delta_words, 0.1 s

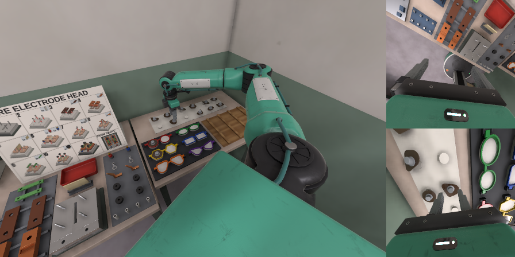R -111 522 615, 0 100 0, 48 0 -87, 36. L -483 288 5, 0 100 0, 65 0 76, 110. Base. Head -49 45. Camera 578, 0 71 70, 100 0 0

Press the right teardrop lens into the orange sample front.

R right 1 down 7 close 4 L right 0 tipaway 0 B500500500
